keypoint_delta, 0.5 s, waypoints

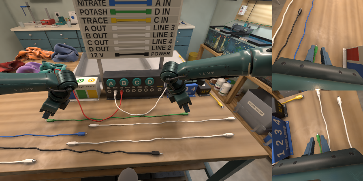R 221 393 371, 49 87 3, 6 0 -100, 22. L -374 393 337, -64 77 -3, -5 0 100, 22. Base. Camera 1296, 0 62 78, 100 0 0

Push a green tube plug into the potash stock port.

R500536500500500500500500500 L500536501500500498500500498 B500500500
